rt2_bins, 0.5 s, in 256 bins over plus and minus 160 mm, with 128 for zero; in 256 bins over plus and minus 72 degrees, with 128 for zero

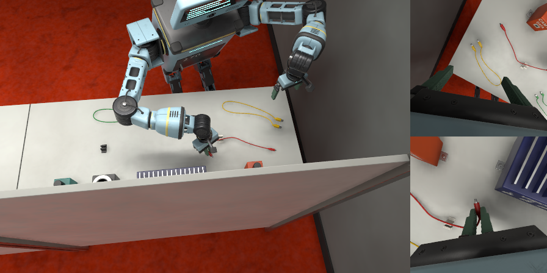R 561 -176 86, 24 6 -97, 24 -97 0, 10. L 513 215 272, 0 0 -100, 0 -100 0, 110. Base. Camera 958 -423 1341, -35 19 -92, 44 90 3

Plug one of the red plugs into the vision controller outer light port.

0 128 128 128 128 128 128 255 128 128 128 128 128 128 0 108 90 114
